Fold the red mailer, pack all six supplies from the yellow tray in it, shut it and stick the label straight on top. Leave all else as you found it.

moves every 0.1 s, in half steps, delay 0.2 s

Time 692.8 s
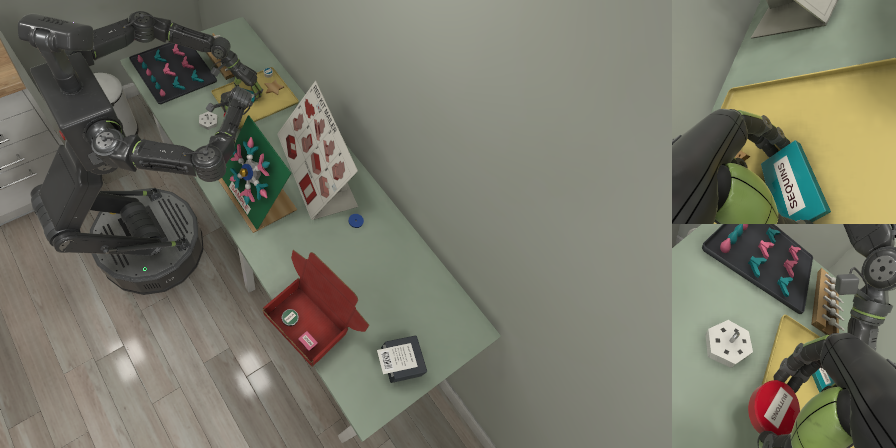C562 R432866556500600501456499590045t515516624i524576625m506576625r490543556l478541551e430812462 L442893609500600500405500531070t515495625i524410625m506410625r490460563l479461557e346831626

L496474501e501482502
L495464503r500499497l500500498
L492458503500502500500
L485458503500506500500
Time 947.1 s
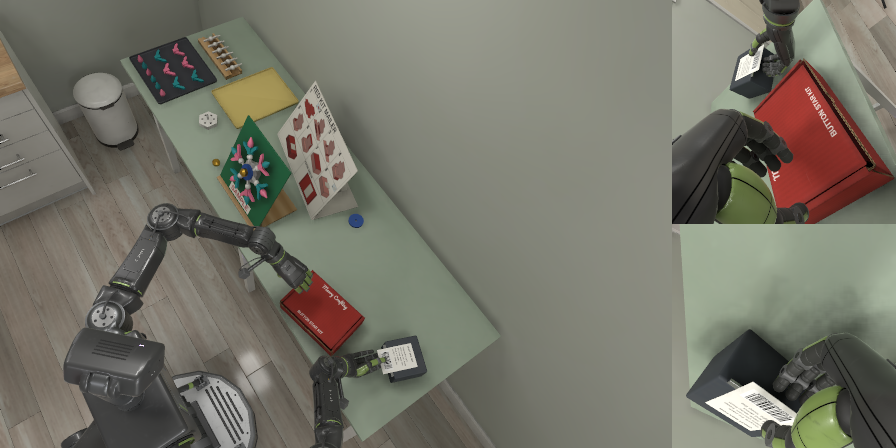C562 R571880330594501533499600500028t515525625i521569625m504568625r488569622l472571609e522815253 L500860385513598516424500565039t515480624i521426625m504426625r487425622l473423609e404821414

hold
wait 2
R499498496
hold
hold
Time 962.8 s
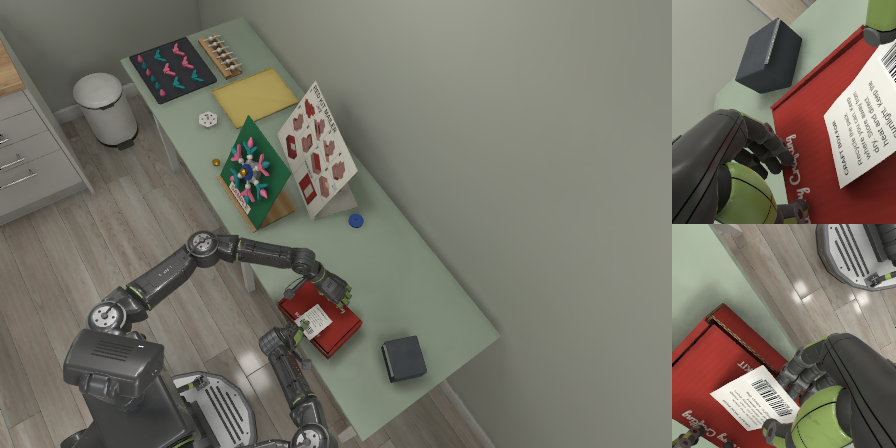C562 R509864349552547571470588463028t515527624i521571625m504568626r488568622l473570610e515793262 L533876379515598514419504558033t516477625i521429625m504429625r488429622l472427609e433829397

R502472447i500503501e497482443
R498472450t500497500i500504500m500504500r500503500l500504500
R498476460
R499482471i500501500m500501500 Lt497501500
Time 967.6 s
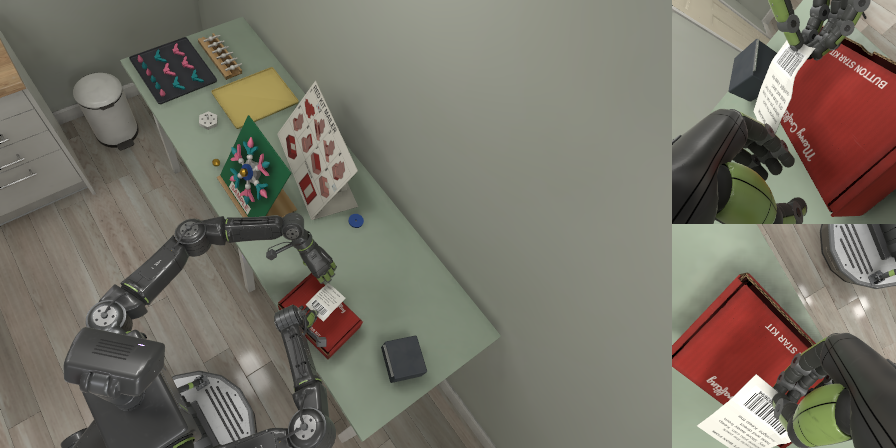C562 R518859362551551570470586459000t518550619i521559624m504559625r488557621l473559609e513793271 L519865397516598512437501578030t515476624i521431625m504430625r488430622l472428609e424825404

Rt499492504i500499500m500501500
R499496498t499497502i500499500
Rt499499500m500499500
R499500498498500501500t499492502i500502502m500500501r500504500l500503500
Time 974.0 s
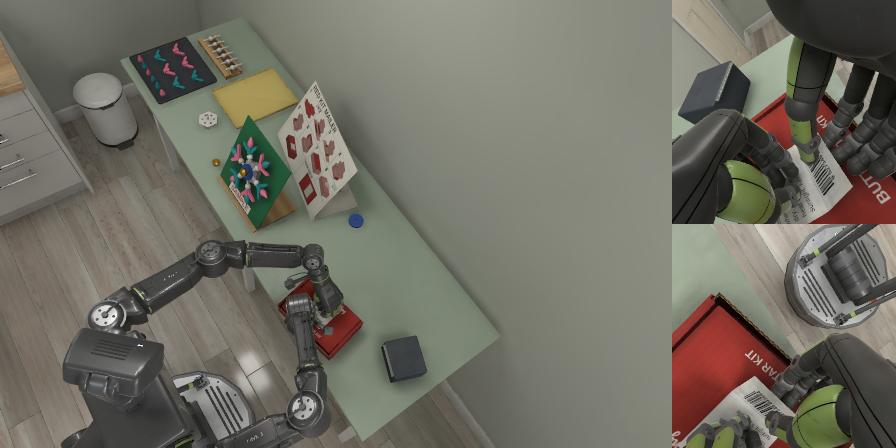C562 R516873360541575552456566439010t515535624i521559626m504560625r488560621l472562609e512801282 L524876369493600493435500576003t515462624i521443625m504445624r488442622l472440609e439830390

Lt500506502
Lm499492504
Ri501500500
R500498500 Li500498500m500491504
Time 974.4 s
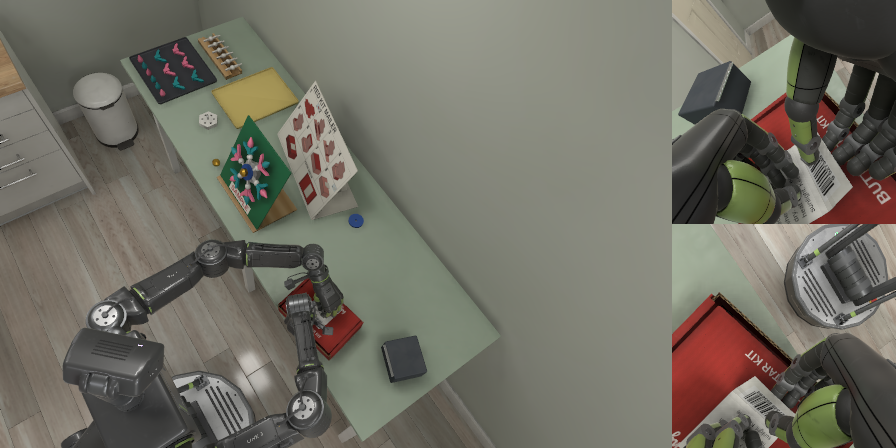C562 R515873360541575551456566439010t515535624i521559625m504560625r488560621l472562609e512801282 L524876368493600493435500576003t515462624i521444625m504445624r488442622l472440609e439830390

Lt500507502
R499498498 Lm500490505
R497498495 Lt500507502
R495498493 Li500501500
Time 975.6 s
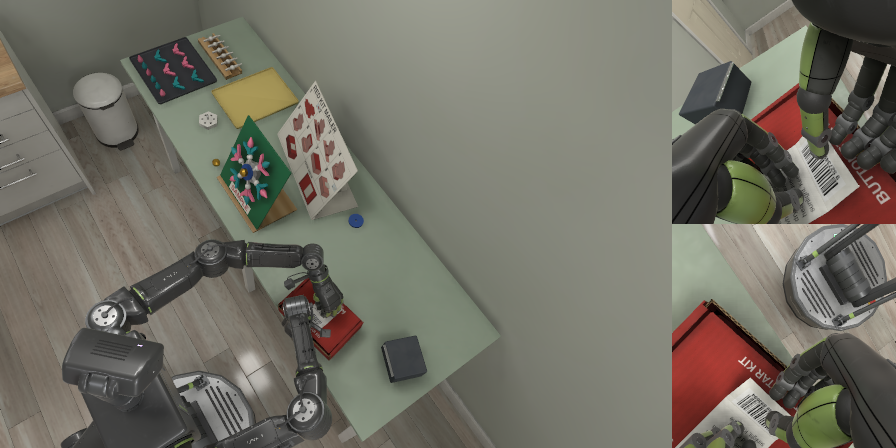C562 R514873358541575552456566439010t515535624i522559625m504560625r488560621l472562609e512801280 L524876369493600493434501575008t515467625i521443626m504444625r488442622l472440609e439830391

L496516498m500487505
Lt499502500
Lt499502500m499487505
Lt499501500
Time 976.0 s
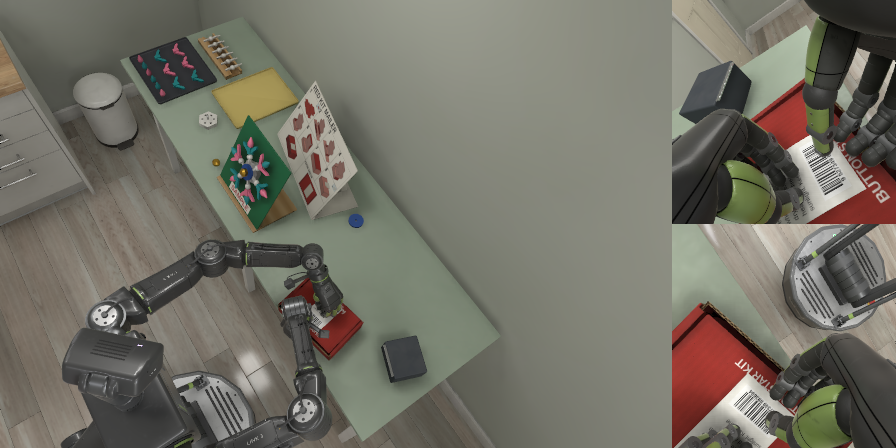C562 R513873358541575552456566439010t515535624i522559625m504560625r488560621l472562609e512801280 L524876369493600493434501575007t516466625i521443626m504443625r488442622l472440609e439830391

Lm499486505
R498498497t500499500i499502500m500501500r500501500l500501500 L496514498t499500500m499486506
R494494492 L498510497
R491490484t500497500i500503500m500502500r500502500l500503500 L498504497t499500500
R488488479m500502500r500502500 L498496497t500499500
R485488476t500496500i500503500m500503500r500503500l500504500 L499492496500498500500t500498500
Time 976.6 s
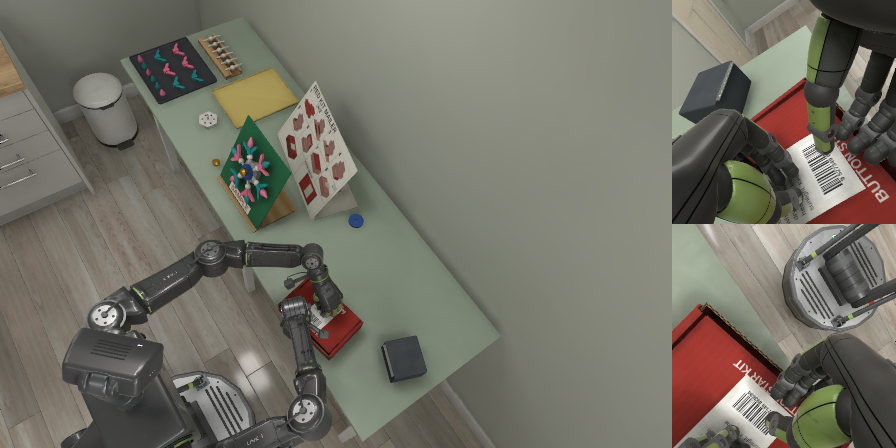C562 R512873357541575552456566439011t515534624i521560625m504560625r488561621l472562609e512800280 L524876369493599493434500575008t515466625i521443626m504443625r488442622l472440609e439830391

R483486476e499482481 L503492498500492497500
R484482467503500498500t500494500i500506500m500506500r500506500l500505500 L506492505504484495500m500495502r500501500e488494514
R489478456505500494500l500504500 L510494510504476492500m500501500e486492518
R497474451507500493500t500493500i500507500m500507500r500507500l500507500 L515494514505472489500t500499500m501507498l500501500e481494518
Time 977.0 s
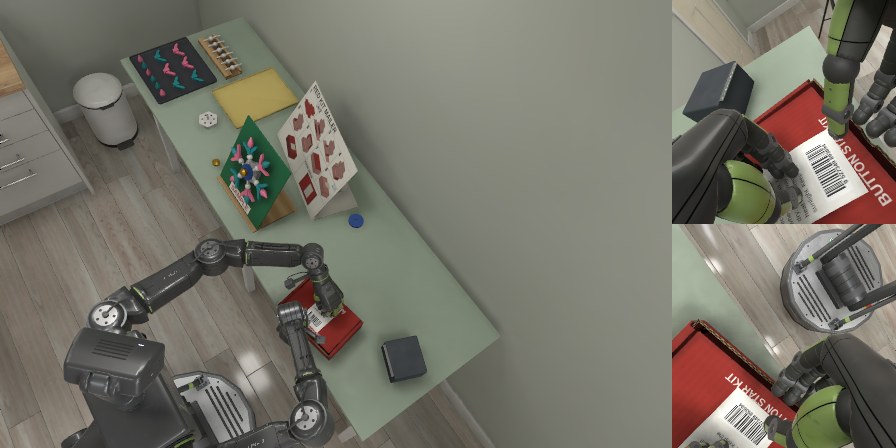C562 R510870352541575552456566439018t515530624i521563625m504563625r488564621l472566609e513797276 L524875369493600493432501574012t515464625i521443626m503432630r488442622l472440609e439830392

R503476449509500491500 L515500514505472489500m501511496e484498516
R503476449509500491500t501493500i500507500m500507500r500507500l500507500 L516500516505472489500i500501500m500510496
R503474449509500491500 L516498516505470489500m500506497
R501474450509500491500t500492500i500507500m500507500r500507500l500507500 L513502511504476492500
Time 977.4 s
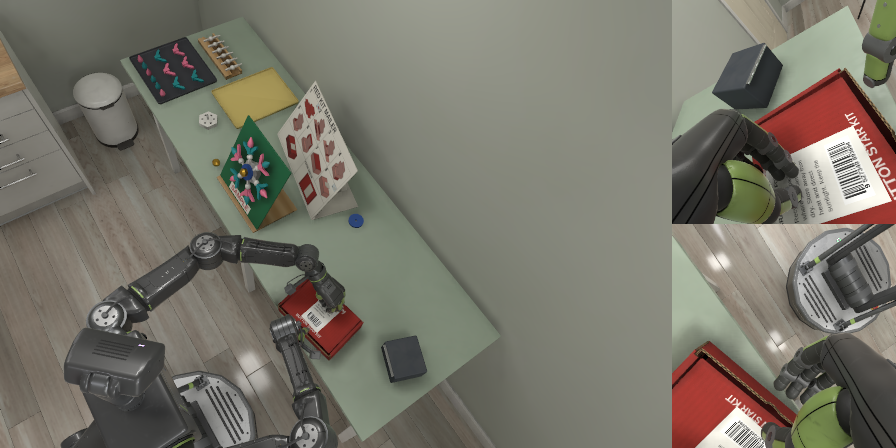C562 R509865343545570556460571443033t514523624i521571625m504571625r488571621l472573609e514792265 L528875372501600496419503559008t515463625i521443626m504438628r488443622l472441609e435828396

R502472452509500491500m500505500 L506508505504488495500
R503472449509500491500t500492500i500507500m500507500r500507500l500507500 L501512502
R502472447509500491500 L497514500500498500500
R502476457507500493500i500504500m500504500r500504500l500504500 L497512500
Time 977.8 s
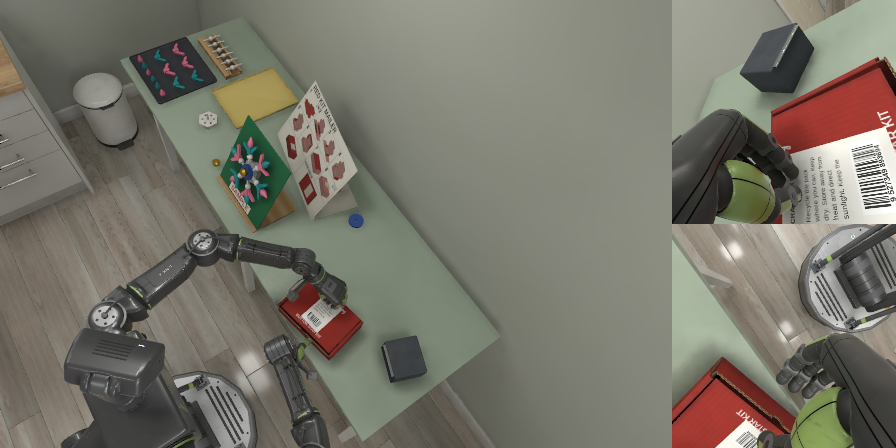C562 R510860332549563561465578448048t515515624i521578625m504578626r488579621l472581609e515789251 L531876375507600500411506545004t515463625i521444626m504444625r488443622l472441609e433828398

R501484474t500498500r500502500
R500492490 L499506498
R499496498500500500500 L497498500t501500500
L498492501500506500500t501507499i500494500m500494500r500494500l501494500
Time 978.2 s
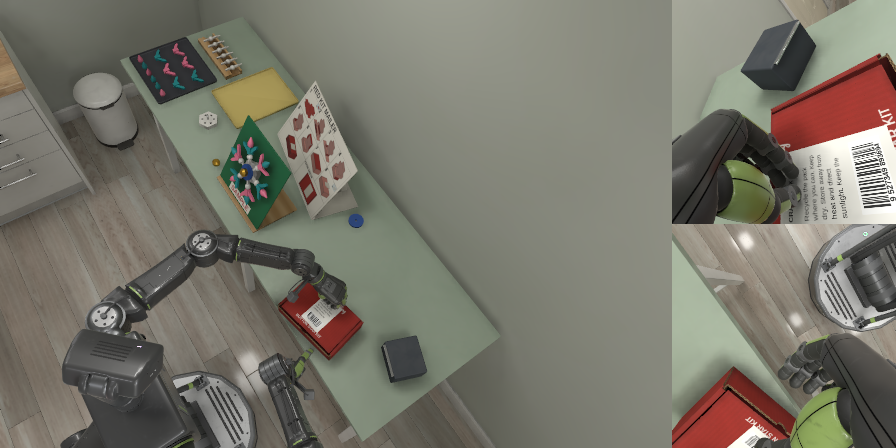C562 R510855323552557564469582452059t515510624i521584625m504584626r488584621l472587609e514789240 L531876375507600500411507544004t514463625i521444626m504444625r488443622l472441609e433828398

L500488500501512502500t501508499
L499488498502518503500t500511500i500490500m500490500r500490500l500492500
L502490499502524503500t500510500i500489500m500489500r500490500l500490500
L500500500502522503500t500508500i500490500m500491500r500491500l500490500
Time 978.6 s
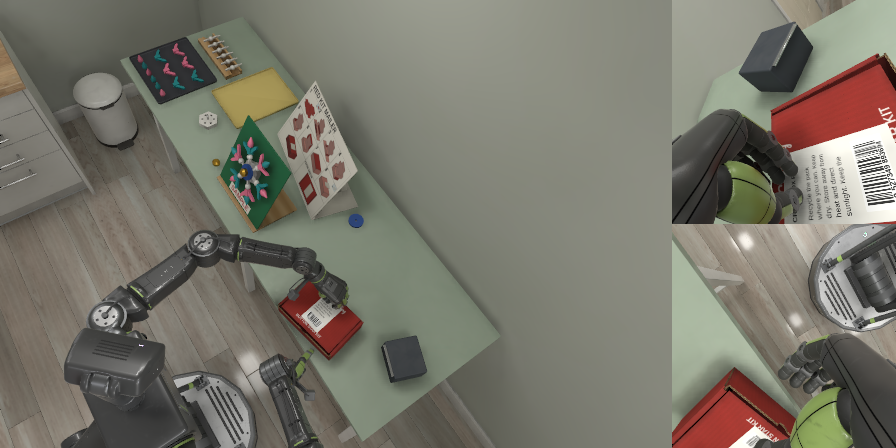C562 R511854323552557564469582452060t515509624i521584625m504584626r488585621l472587609e514789239 L532875375506600500413505548013t515468624i521440625m504439625r488438622l473436609e434828397

L499510498501514502500t500505500
L497514500m500498500
L497512500
L497510500
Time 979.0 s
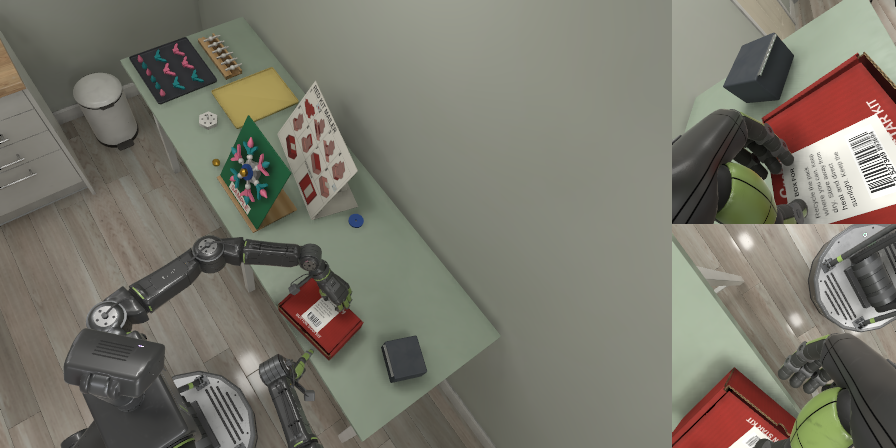C562 R511854323552557564469582452060t515509624i521584625m504584626r488585621l472587609e514789239 L532876375504600501420503560035t515478624i521428625m504428625r488428622l473425609e437829393

hold
L497504502t500501501
L497494502
L490488497500500500500
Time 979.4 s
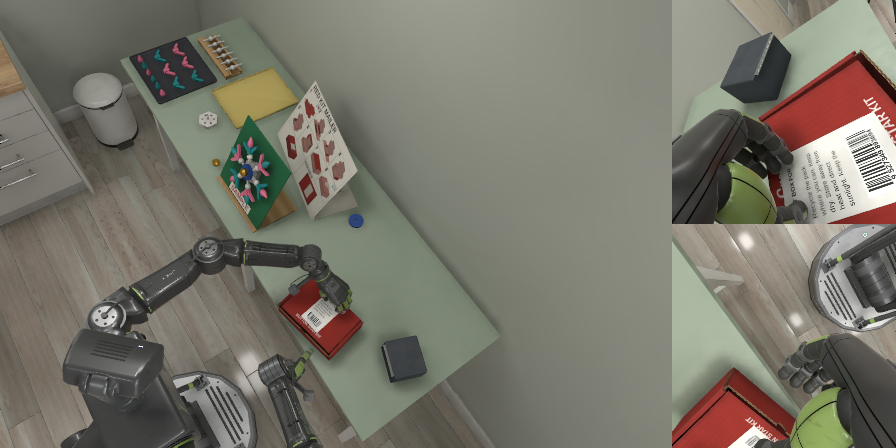C562 R510854323552557564469582452060t515509624i521584625m504584626r488585621l472587609e514789239 L532876375504600501421503561036t515478624i521427625m504428625r488427622l473425609e438829392

L480486485e486488518
L468486476
L462490471
L467496474
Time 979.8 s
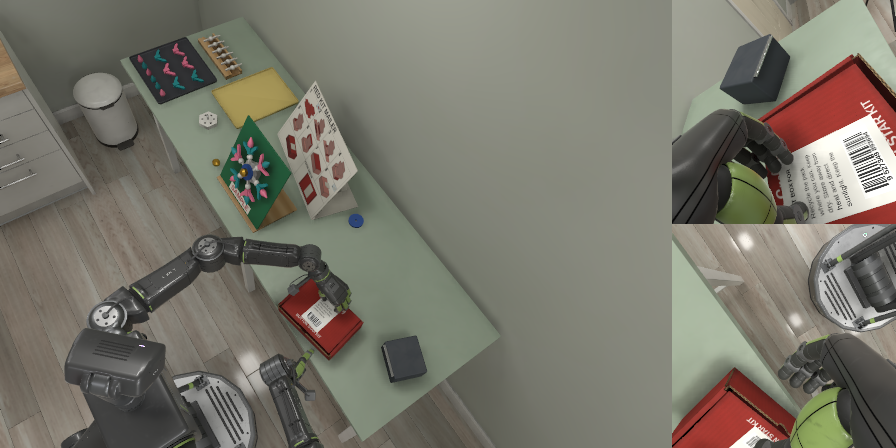C562 R511855323552557564468582452060t515509624i521584625m504584626r488585621l472587609e514789239 L530875374503600501421502561037t515479625i521427625m504428625r488427622l473425609e436828395

L481506484
L493512493
L498514497
L499510498
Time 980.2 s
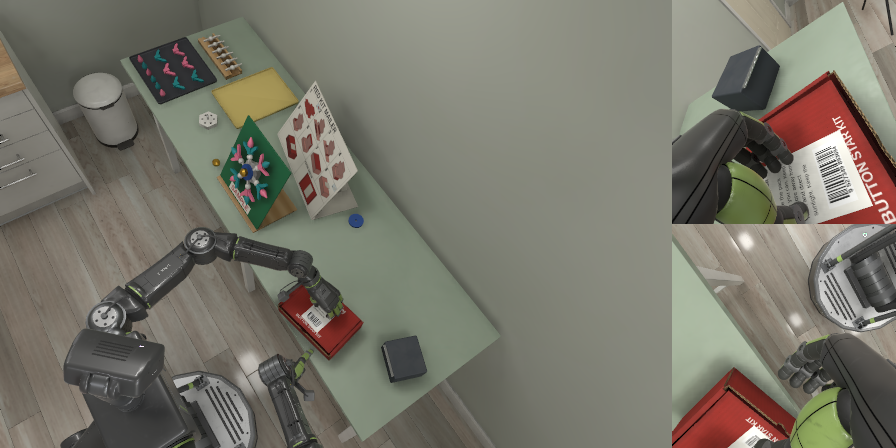C562 R511854323552557564469582452060t515509624i521584625m504584626r488585621l472587609e514789239 L524875369504600501421502561037t515479625i521427625m504428625r488427622l473425609e431827399

hold
L497500500
L497492500
L493486493t501499499
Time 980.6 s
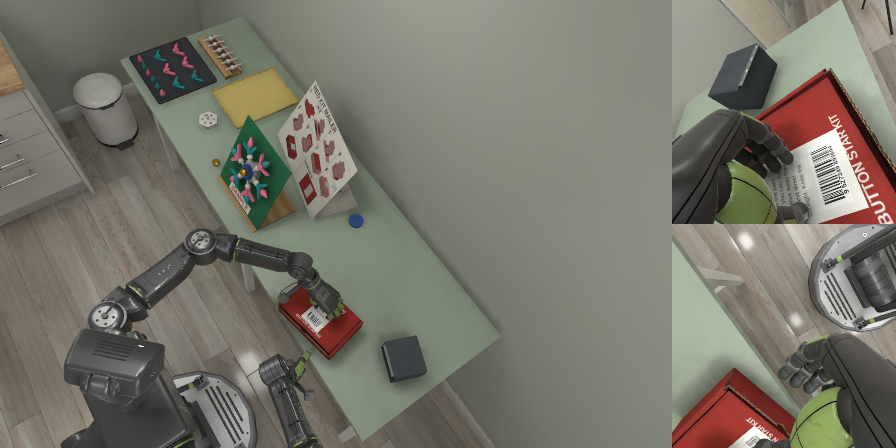C562 R511854323552557564469582452060t515509624i521584625m504584626r488585621l472587609e514789239 L524876368504600501421502561037t515480625i521427625m504428625r488427622l473425609e431828399

L482484486
L472488478
L466494470t500501500
L469500473e486492512
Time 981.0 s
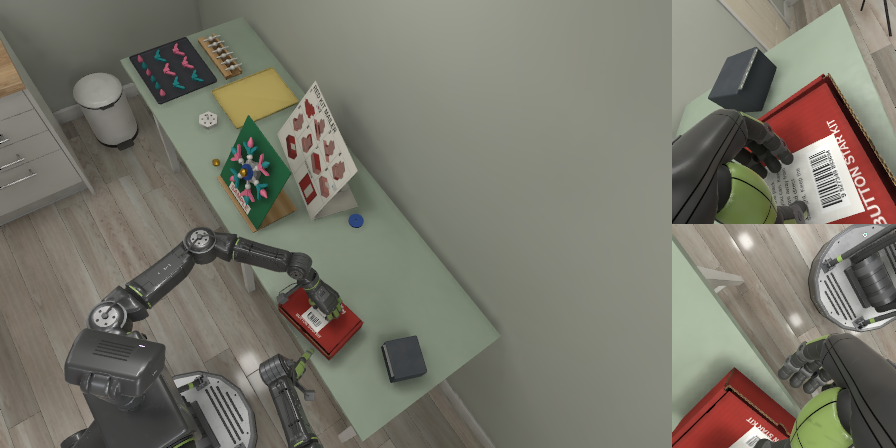C562 R511854323552557564469582452060t515509624i521584625m504584626r488585621l472587609e514789239 L523875367504600501421502561036t515478624i521427625m504428625r488427622l473425609e430828400

Re498494504 L477508482
L487512489
L497512495
L497516500
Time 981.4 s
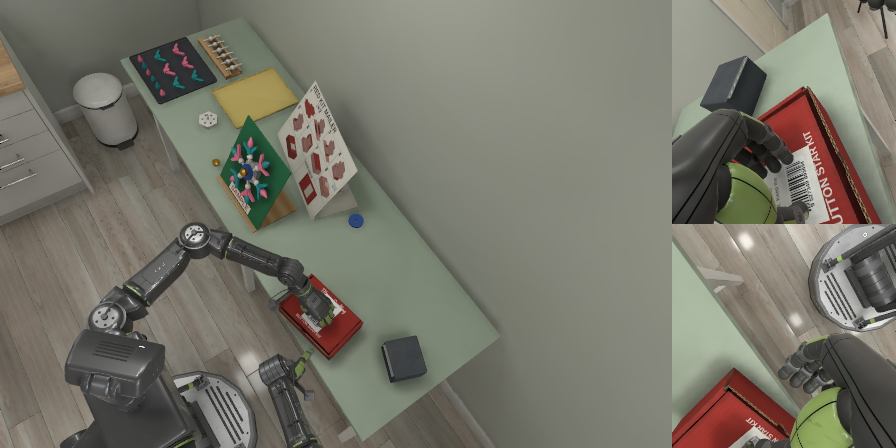C562 R511855323552557564469582452060t515509624i521584625m504584626r488585621l472587609e514789239 L517875362504600501421502561037t515479624i521427625m504428625r488427622l473425609e426826403

L497506500
L497500500
L497492500
L497486500499496498500t500496501i500505500m500505500r500505500l500505500
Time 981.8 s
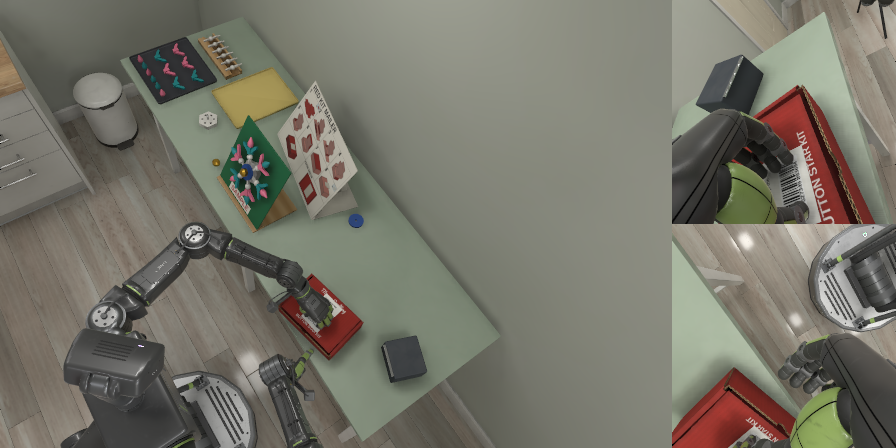C562 R511854323552557564469582452060t515509624i521584625m504584626r488585621l472587609e514788239 L517877361504600501421503561037t515479624i521427625m504428625r488427622l473425609e426826403

L497482500499490498500
L496486501498484497500t500489500i500512500m500512500r500512500l500512500
L498492501498478494500t500496499i500502500m500501500r500506500l500507500
L500500503499478496500t501486497i500507498m500504499r500506500l500507500
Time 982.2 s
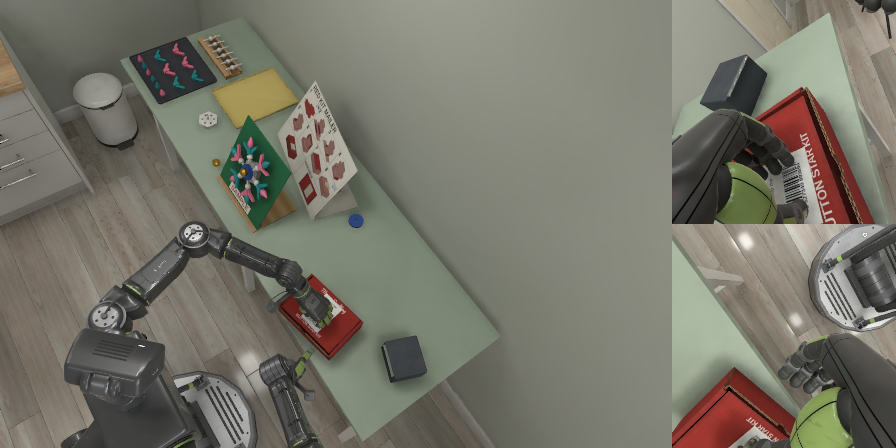C562 R511854323552557564469582452060t515509624i521584625m504584626r488585621l472587609e514788239 L517875361504600501418503558030t515477625i521431626m504431625r488431622l472428609e426825403

L498506501498486497500t500497500i500506500m500505500r500505500l500506500
L497512500499492498500t500496501i500504500m500505500r500505500
L497516500i500503500m500505500
L497510500t500497500i500503500m500504500
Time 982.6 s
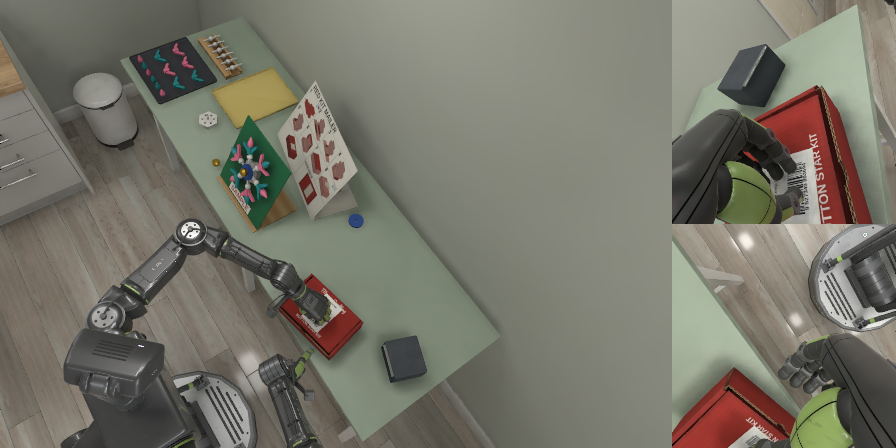C562 R511854323552557564469582452060t515509624i521584625m504584626r488585621l472587609e514788239 L517875362507600500411506546011t516465623i521439625m504438625r488439622l472438609e424824405

L497506500t500491497i500505499m500503499r500501500
L499502498t502479492i499511496m500505498
L500494497t503473488i499514494m500507497
L500484497t502483492i500510496m500505498
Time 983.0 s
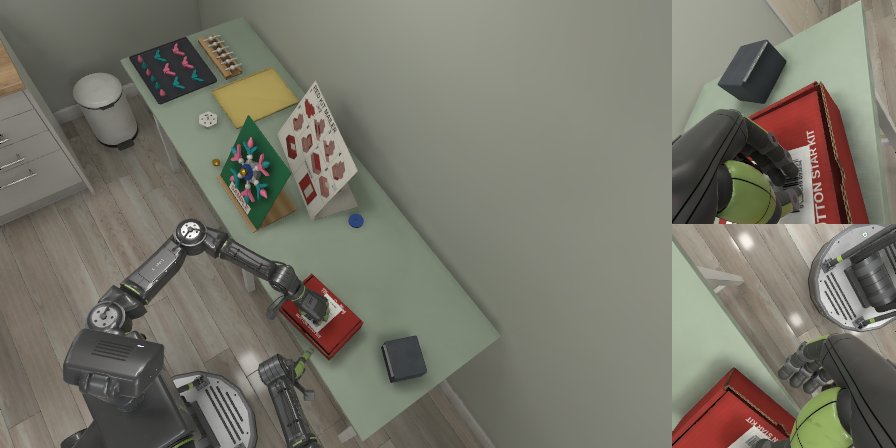C562 R510854323552557564469582452060t515509624i521584625m504584626r488585621l472587609e514788239 L517877362507600500411507544005t515464624i521444625m504443625r488443622l472441609e423825405

L499482498t502488495i500509497m500502499
L496488498t501507503i500499501m500497502
Lt500510504i500498501m500496502
hold
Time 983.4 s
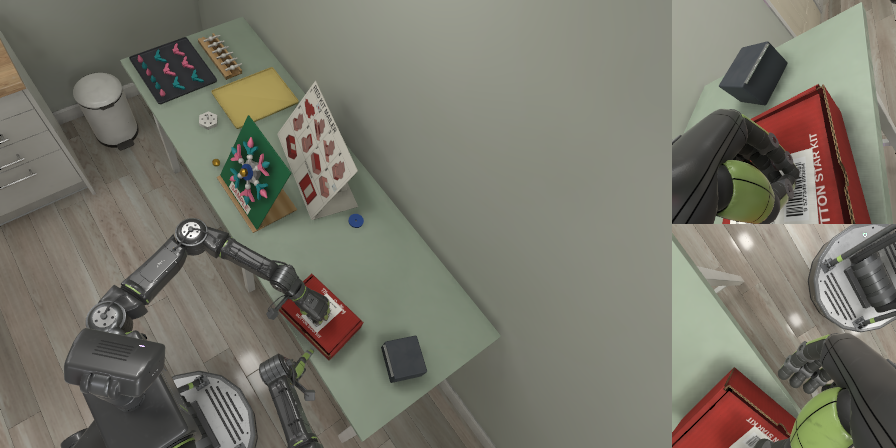C562 R511854323552557564469582452060t515509624i521584625m504584626r488585621l472587609e514788239 L517875361507600500411506545000t515453620i521446624m504448623r488443622l472441609e424824405

Li500499500
hold
hold
hold
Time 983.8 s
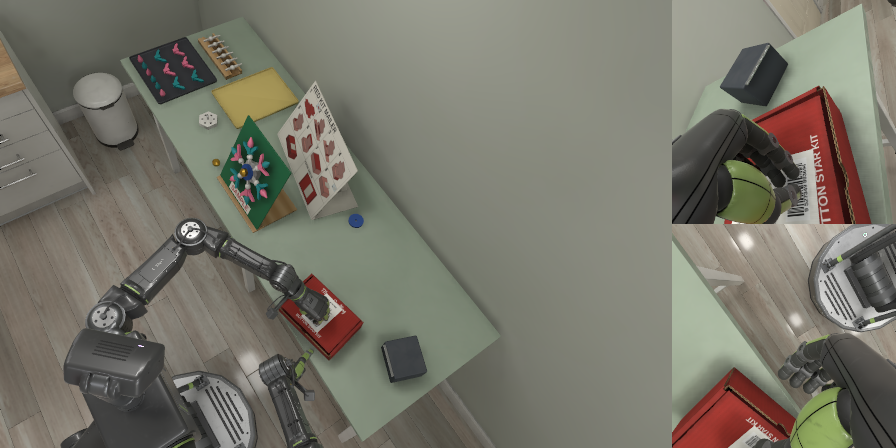C562 R511854323552557564469582452060t515509624i521584625m504584626r488585621l472587609e514788239 L517875361507600500411506545004t515463624i521444625m504444625r488443622l472441609e424824405

R496498501
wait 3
R499496498t500499500i500501500m500501500r500501500l500501500 L497490500t500501500i500498500m500498500r500498500l500498500
Rt500497500i500503500m500503500r500503500l501501500 L497484500t500505500i500495500m500495500r500495500l500495500
R501494494 L498476501
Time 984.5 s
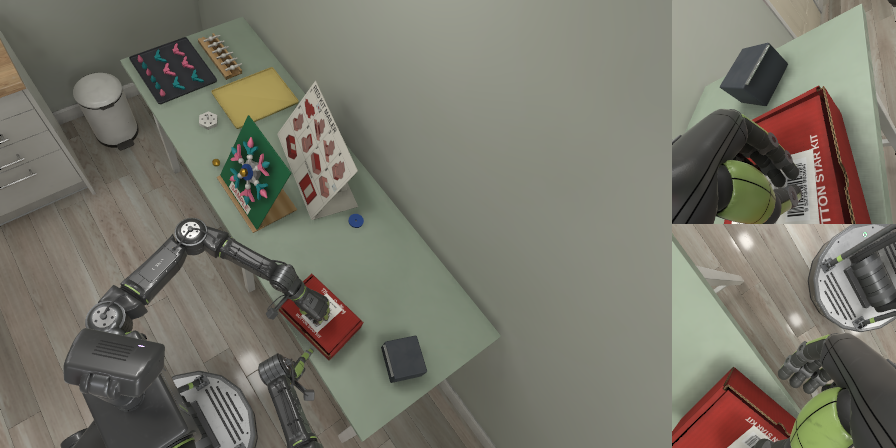C562 R510854323552557564469582452060t515509624i521584625m504584626r488585621l472587609e514788240 L517875361507600500411506545004t515463624i521444625m504444625r488443622l472441609e424824405

R504494492t500496500i500505500m500504500r500504500l501502500 L497472502t500506500i500495500m500495500r500495500l500495500
R505494489m500503500 L490468507502502499500t500506500i500494500m500494500r500494500l500495500
R505492489t500496500i500504500m500505500r500504500l500504499 L481466508503504500500t500505500i500494500l500495500
R503492490i500503500r500503500l499504499 L468464513504508499500t500510500i500490500m500490500r500490500l500490500
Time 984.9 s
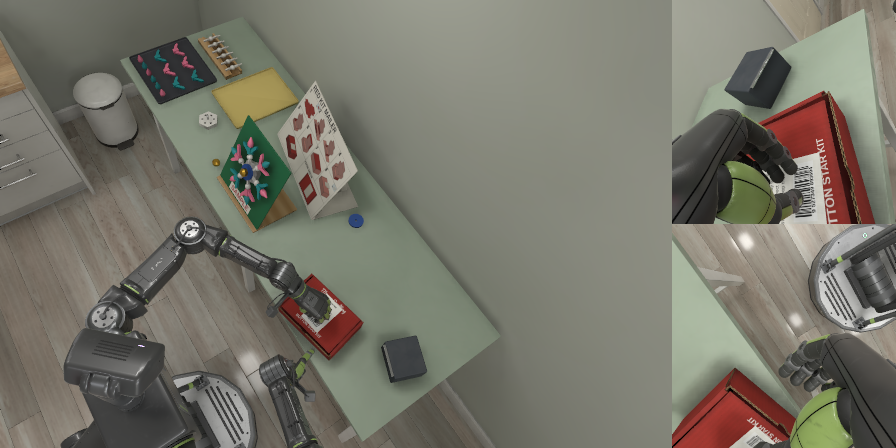C562 R511854322552557564469582452066t515506624i521587625m504587626r488588621l473589609e514788238 L517871362507600500411506545014t515468624i521439625m504438625r488438622l472436609e423822405

R503492490t500495500i500504500m500505500r500505500l499505498 L457464516507510500500t500505500i500495500m500495500r500495500l500495500
R503492490m500503500 L451466520509512499500t500513500i500488500m500488500r500488500l501489500
R505492489t500495500i500504500m500504500r500505500l500505498 L446466521509514499500t501505500i500496500m500496500r500496500l500496500
R505494489r500503500 L446468521509514499500t501515500i500486500m500486500r500486500l500486499e457480518
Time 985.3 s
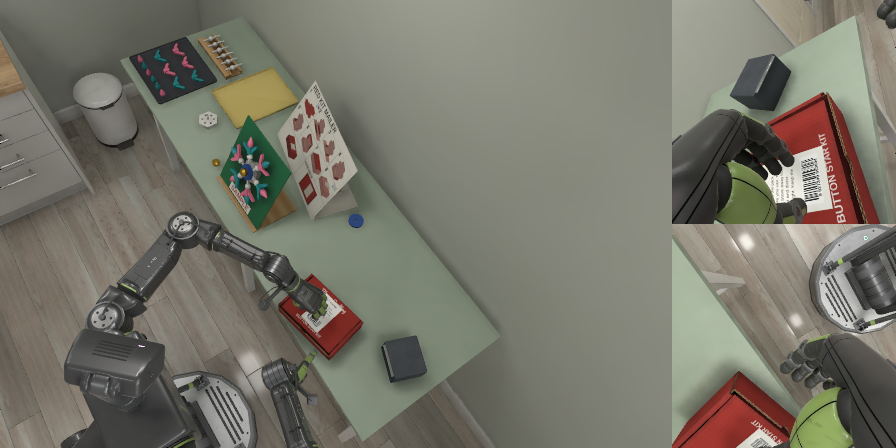C562 R513853320552557564469582452075t515502624i521592625m504592626r487593622l472593608e513789235 L511864365508600503413505549033t514477624i521429625m504429625r488429622l472427610e418819408

R505496489t500496500i500504500m500504500r500504500l500505498 L448470520509512499500t500504500i500496500m500496500r500496500l500495500
R506496488i500503500 L445470522510510500500t500514500i500486500m500486500r500486500l500487498
R507494485t500496500i500504500m500504500r500504500l500504498 L441472524509510499500t500504500i500496500m500496500r500496500l500497500
R507492485i500503500 L440476523508504497500t500514500i500486500m500486500r500486500l501491497
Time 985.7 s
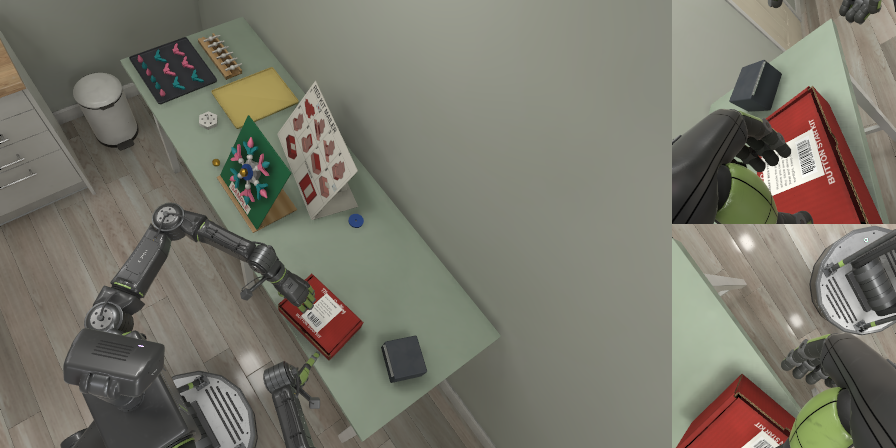C562 R514852318552557564469582452085t515497624i521597625m504597626r487598622l472597606e513789232 L500857369510599509419503558056t515489625i521417625m504417625r487417622l472415609e408815412

R506492488t500496499i500503500m500505499r500504500l500503498 L440480518508498497500t500505500i500495500m500495500r500495499l500496498
R506492488i500503500m500503500r500503500 L442478515508496497500t500512500i500489500m500488500r500488499l500490495
R507492490t500496499i500503499m500504500r500504500l500503498 L442474512508494497500t500507500i500494500m500493500r500493500l500493497
R506494491l499504498 L445476512507494495500t500509499i500493499m500491500r500492500l500493497
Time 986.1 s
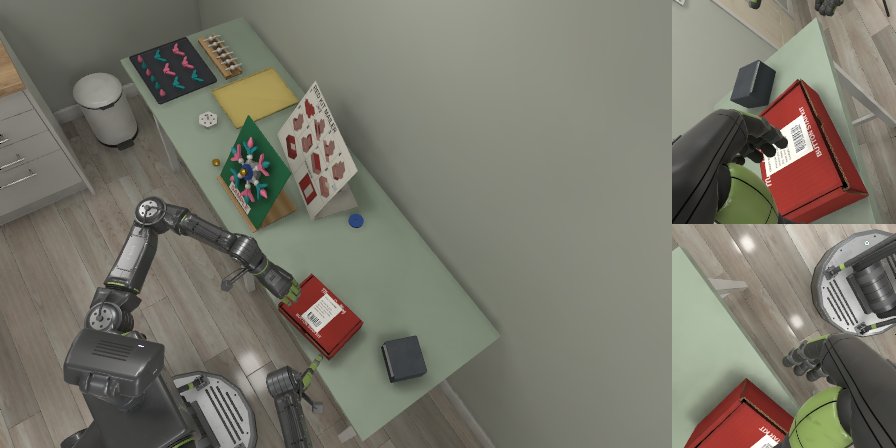C562 R516851315552557564469582452094t515492624i521602625m504601625r487602622l472601604e513790228 L488852375512598515420501561080t515501625i521405626m504406626r487405622l473406607e396814416

R506494491i500502500m500503500r500503500l499505497 L449480511507494495500t500505499i500495499m500494500r500495500l500496498
R504494492 L460486509t500504499r500496500
R503494493 L473492507502496499500i500498499
L485496503l500499499
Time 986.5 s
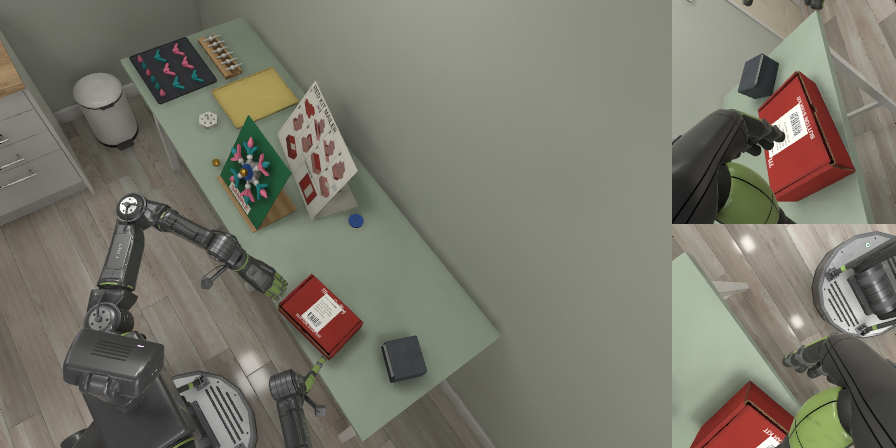C562 R518850314552557564469582452096t515488623i521602625m504605625r487606622l472602603e512791226 L476847378515597521418501557096t515510624i521396625m503396626r487396622l472397603e384812417

hold
hold
R499498498
hold
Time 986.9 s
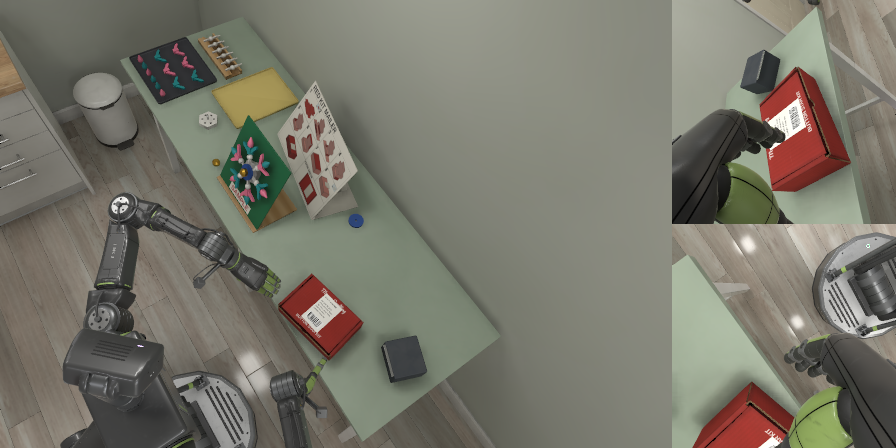C562 R518849313552557564469582452096t515488623i521606624m504607625r487607622l473601604e512792225 L472846379516596522417501556096t515512623i521398625m503394626r487393622l473398604e380813417

hold
hold
hold
hold
